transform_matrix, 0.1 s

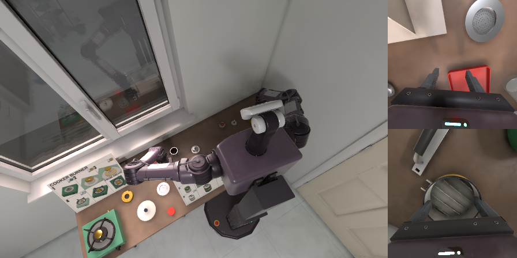R 531 -409 823, 0 0 -100, -82 58 0, 104. L 349 409 841, 0 0 -100, 9 100 0, 66. Base. Camera -168 274 2118, 51 -10 -85, -33 -94 -8
right matrix: -0.578 -0.816 0.000 0.531 -0.816 0.578 0.004 -0.409 -0.003 0.003 -1.000 0.823; gripper: 0.104
left matrix: -0.996 0.092 -0.003 0.349 0.092 0.996 -0.003 0.409 0.003 -0.003 -1.000 0.841; gripper: 0.066
base: 0.000 0.000 0.000

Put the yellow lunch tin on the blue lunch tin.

right matrix: -0.578 -0.816 -0.001 0.531 -0.816 0.578 0.004 -0.409 -0.003 0.003 -1.000 0.827; gripper: 0.110
left matrix: -0.996 0.092 -0.003 0.349 0.092 0.996 -0.004 0.409 0.003 -0.004 -1.000 0.841
